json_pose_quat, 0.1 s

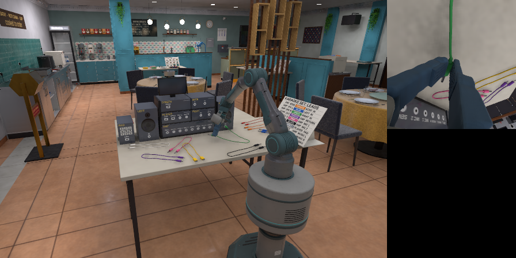R 557 205 851, -13 37 -92, -81 49 31, 8. Base. Camera -973 705 1511, 91 -20 -36, -22 -98 -1
{"arm": {"position": [0.557, 0.205, 0.851], "rotation": [0.033, -0.464, 0.863, 0.197], "gripper": 0.008}, "base": [0.000, 0.000, 0.000]}

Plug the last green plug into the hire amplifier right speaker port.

{"arm": {"position": [0.566, 0.204, 0.854], "rotation": [0.055, -0.411, 0.894, 0.171], "gripper": 0.000}}
